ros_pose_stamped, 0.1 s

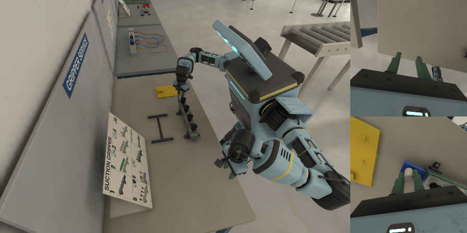R 398 -281 84, 0 0 -100, -61 79 0, 22. L 349 394 189, 0 0 -100, 4 -100 0, 40. Base. Camera 655 698 877, -15 -69 -70, -98 21 1
right_pose: {position: {x: 0.3977, y: -0.2806, z: 0.0841}, orientation: {x: -0.322, y: 0.947, z: 0.001, w: 0.000}}
right_gripper: {position: 0.0224}
left_pose: {position: {x: 0.3492, y: 0.3944, z: 0.1890}, orientation: {x: 1.000, y: 0.018, z: 0.000, w: 0.001}}
left_gripper: {position: 0.0401}
base: {forward: 0.0000, left: 0.0000, turn_left: 0.000}

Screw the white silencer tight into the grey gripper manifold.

right_pose: {position: {x: 0.3997, y: -0.2796, z: 0.0851}, orientation: {x: -0.079, y: 0.997, z: 0.001, w: 0.000}}
right_gripper: {position: 0.0003}
left_pose: {position: {x: 0.3495, y: 0.3946, z: 0.1888}, orientation: {x: 1.000, y: 0.018, z: 0.000, w: 0.001}}
base: {forward: 0.0001, left: 0.0000, turn_left: 0.000}
